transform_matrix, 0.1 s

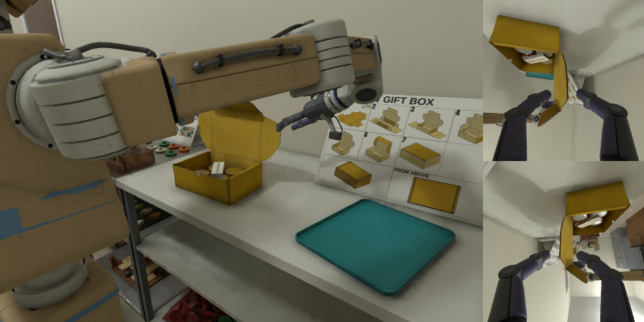R 569 -196 997, 10 85 -53, -98 17 9, 43, tips 0 -30 146, 0 29 147. L 556 178 991, 17 -84 -51, 96 25 -9, 40, tips 0 29 146, 0 -28 147. Base. Camera -102 -608 1178, 71 62 -33, 65 -76 -3
right matrix: -0.170 -0.981 0.096 0.569 -0.506 0.170 0.846 -0.196 -0.846 0.095 -0.525 0.997; gripper: 0.043; thumb: 0.000 -0.030 0.146; index: 0.000 0.029 0.147
left matrix: -0.200 0.965 0.170 0.556 0.481 0.248 -0.841 0.178 -0.854 -0.087 -0.514 0.991; gripper: 0.040; thumb: 0.000 0.029 0.146; index: 0.000 -0.028 0.147
base: 0.000 0.000 0.000

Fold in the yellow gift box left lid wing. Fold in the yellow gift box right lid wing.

right matrix: -0.162 -0.982 0.094 0.576 -0.496 0.164 0.853 -0.170 -0.853 0.091 -0.514 0.984; gripper: 0.036; thumb: 0.000 -0.026 0.145; index: 0.000 0.023 0.146
left matrix: -0.204 0.963 0.176 0.557 0.481 0.255 -0.839 0.168 -0.853 -0.087 -0.515 0.986; index: 0.000 -0.028 0.146
